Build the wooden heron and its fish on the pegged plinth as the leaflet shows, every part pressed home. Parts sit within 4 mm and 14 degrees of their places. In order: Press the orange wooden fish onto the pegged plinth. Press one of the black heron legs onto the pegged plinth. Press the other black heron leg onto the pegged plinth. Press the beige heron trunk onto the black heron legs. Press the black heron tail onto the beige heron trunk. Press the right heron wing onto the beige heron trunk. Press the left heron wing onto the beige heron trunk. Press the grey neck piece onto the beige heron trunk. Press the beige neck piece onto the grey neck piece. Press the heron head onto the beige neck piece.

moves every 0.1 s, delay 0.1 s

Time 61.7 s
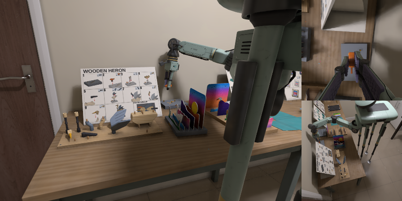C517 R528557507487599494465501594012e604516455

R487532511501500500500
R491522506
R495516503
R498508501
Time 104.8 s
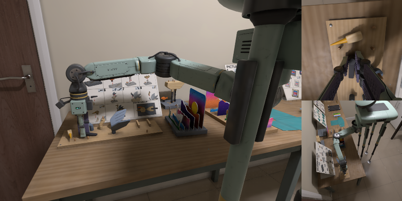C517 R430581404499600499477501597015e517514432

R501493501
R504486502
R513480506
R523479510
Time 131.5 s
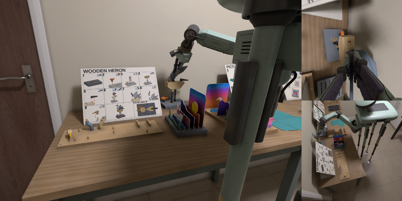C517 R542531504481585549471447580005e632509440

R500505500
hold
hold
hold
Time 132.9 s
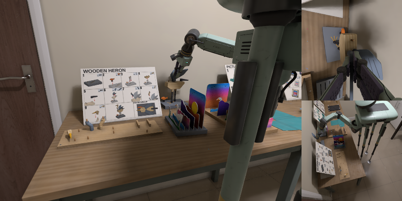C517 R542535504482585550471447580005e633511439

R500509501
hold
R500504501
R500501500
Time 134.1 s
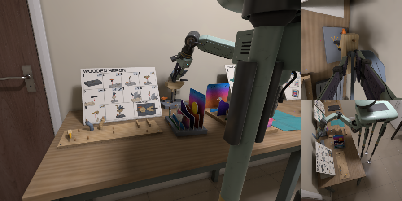C517 R542537503481585550470447579020e634512439

hold
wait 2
R502494496
R504487491
R505480488
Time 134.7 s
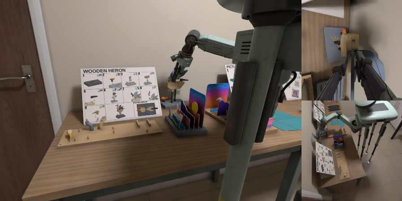C517 R543534502481585550470447579020e634511438

R504478487500500499514
R498482486
R490487483499500500500
R478493477498501500500e485491508
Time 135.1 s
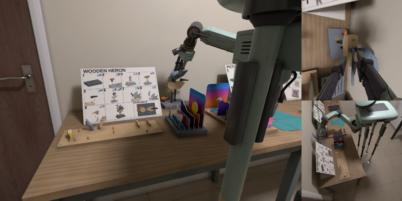C517 R542527495481585550470447579032e634506437

R467498471498501499500
R461502469497500499500
R460505470495500499500
R460507471494501498500
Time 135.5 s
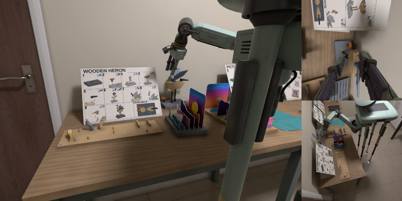C517 R526527483483587545470452582034e622500443

R458508470493501497500
R458510470493500498500
R459512471493500498500
R459514472493501498500
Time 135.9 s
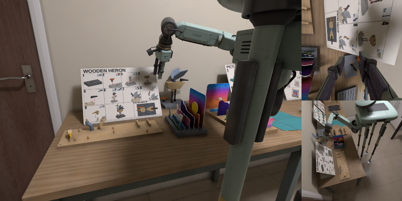C517 R507531470487592536470461587034e604495449

R457515472493501498500e453501509
R458515472493500498500
R460515471493500498500
R461515472494501498500
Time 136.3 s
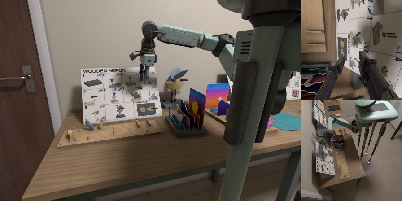C517 R489538459491596526470472591034e583495452

R460516472494501498500
R461515473494501498500
R461515472493500499500
R460515471493500499500
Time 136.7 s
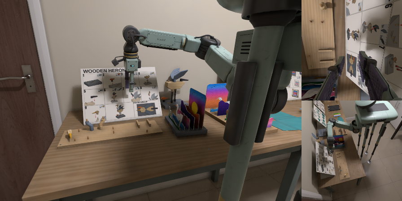C517 R471545447494598517470482594034e563497452

R461516471493501498500
R461517469493501498500
R461519468494501498500
R461517469495500498500
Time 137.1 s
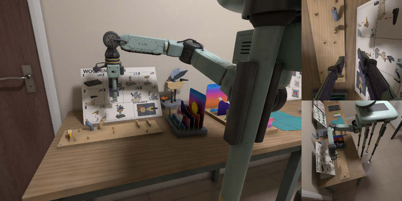C517 R453552434498600506471493595034e542503447

R462516470495500499500
R464517470496501500500
R467518470
R475519477499500500500
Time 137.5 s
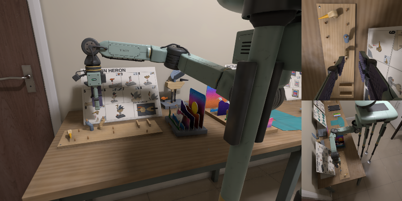C517 R437560421500600501472500596034e525508438

R483519485
R491517494
R496513498
R499507499
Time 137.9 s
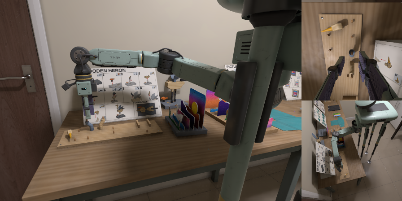C517 R432567417501600500472500596034e520512435

hold
hold
hold
R500504501
R499510501
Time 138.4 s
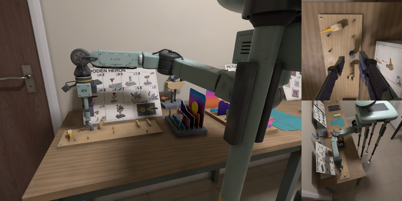C517 R432568417500600500472500596034e520513435

R498516501
R499519501500501500500
R500519501
R500518500
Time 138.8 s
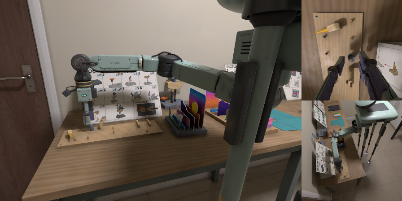C517 R432575417500600500472500596034e520516436

R499514500
R500509500
R500505500
hold
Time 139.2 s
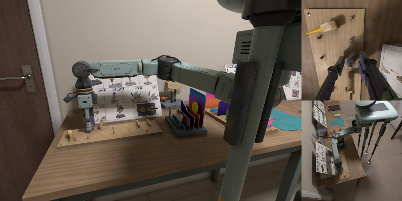C517 R432580417500600500472500596034e520519436

hold
R500499500500500500474
hold
hold
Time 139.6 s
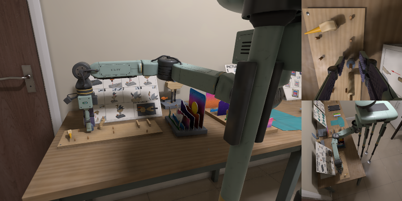C517 R432580417500600500472500596031e520519436

hold
hold
hold
hold
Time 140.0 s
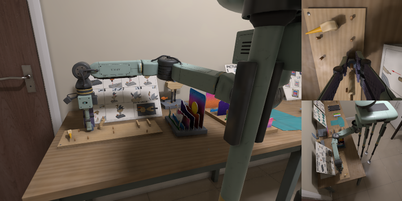C517 R432580417500600500472500596016e520519436

hold
hold
hold
R500492501
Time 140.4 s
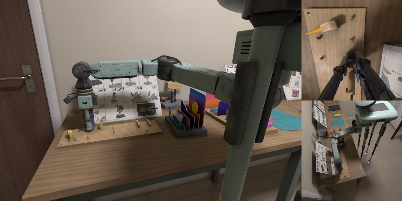C517 R432580417500600500472500596016e520519436

R501484502
R502477504
R504474507
R512473515
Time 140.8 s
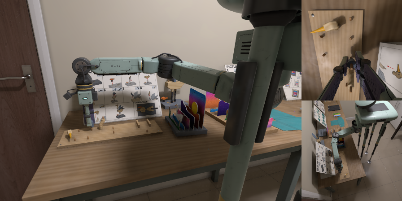C517 R432573418500600500472500596016e521514436

R522475524
R529479529500499500500
R534482530
R537483530
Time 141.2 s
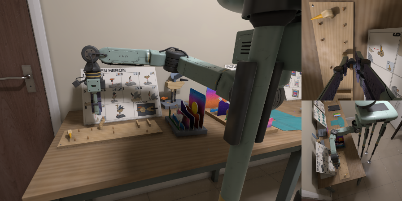C517 R443563429499600501472499596016e534509444

R538484530499499499500e537495520
R539485531e538497518
R538486530500499499500
R539486529
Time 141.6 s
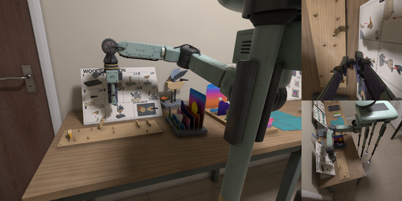C517 R460556441500600500471500596016e551506452

R541485529500499500500
R541487529
R541488529500499499500
R541488529500499499500
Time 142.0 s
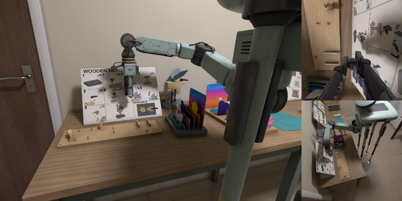C517 R478550454499600500469499595016e570504455

R541487529500499499500
R540487529500499499500
R538487530
R538487533500499499500
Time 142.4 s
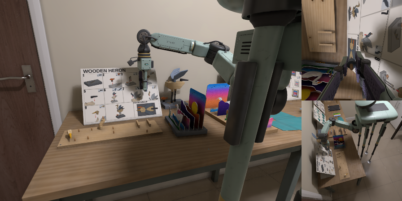C517 R496544466500600500468499595016e586503455

R536487535500498500500
R534488537
R532490539500499499500
R530491542
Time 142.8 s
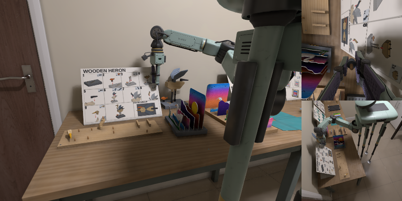C517 R513539481499600500466500594016e596502453

R528492542
R524493541
R519494536
R512497530501499500500
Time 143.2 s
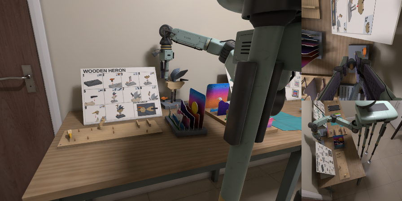C517 R525535499500600499466501594016e597502453

R507500523
R503504512
R500507504
hold
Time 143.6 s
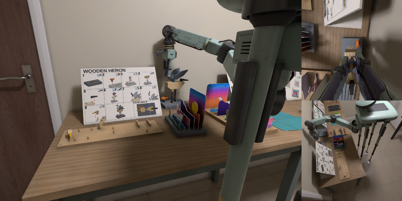C517 R528536507500600500465500594016e596503454

hold
R500500500
hold
R500500500500501500500
R500500500500503500500
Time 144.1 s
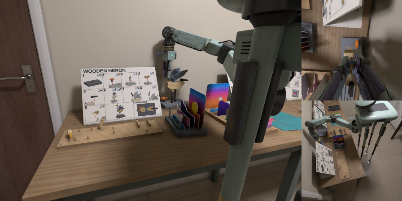C517 R528537507500600500465500594016e596503454

R500501499500504500500
R500502499500503500500
R500503500
R500506500
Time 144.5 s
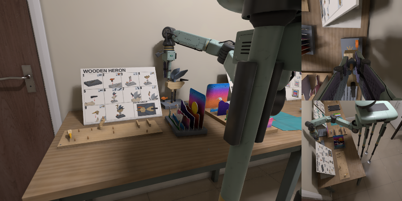C517 R528537506500600500469500595016e596503454

R500508500
hold
R500502499
R500500499
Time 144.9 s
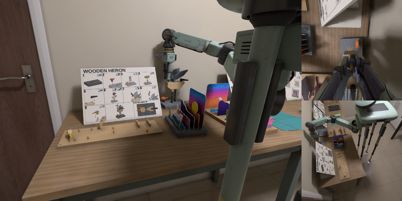C517 R528539506500600500469500595016e597504454

hold
R500501500
R500506500
R500510501e502501500
R500508501e502496499
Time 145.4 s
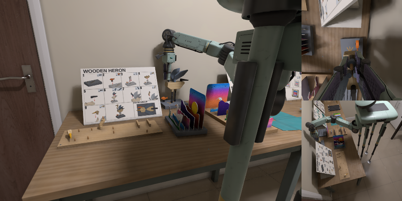C517 R528541506500600500469500595016e597505454

Re501495499
R501502501
R501499501
R501498500
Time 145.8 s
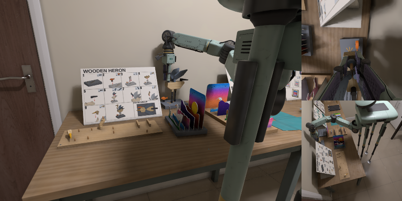C517 R528541506500600500469500595016e597503453

hold
hold
R500499500
R500499500499500499516
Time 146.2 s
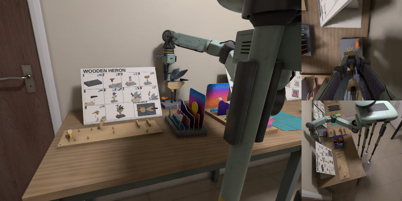C517 R528541507499600500469499595016e598503453

R500500500
R500502500
hold
hold
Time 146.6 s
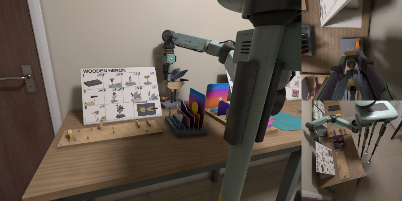C517 R528541507500600499469501595032e597503454

hold
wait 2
R501492500
R501483499
R500474498
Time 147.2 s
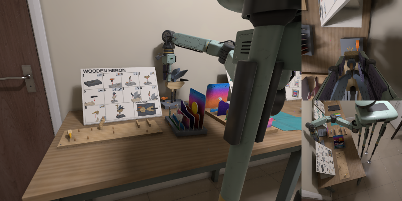C517 R528539507500600500469501595032e597501453

R499469497
R497470492
R494478485
R487487473
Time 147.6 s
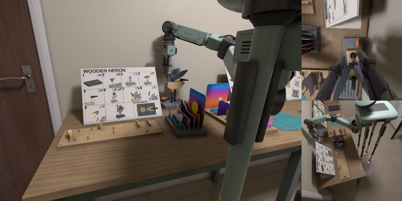C517 R527527504500600500469500595032e594495451

R480497464
R474503460500501500500
R470508459
R468512458
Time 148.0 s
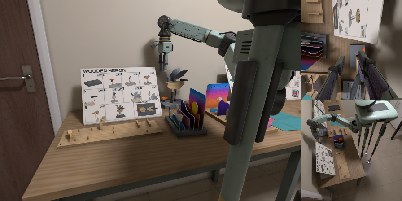C517 R517526489500600500470500595032e593494451

R467515458
R466515460
R464515461
R464516464
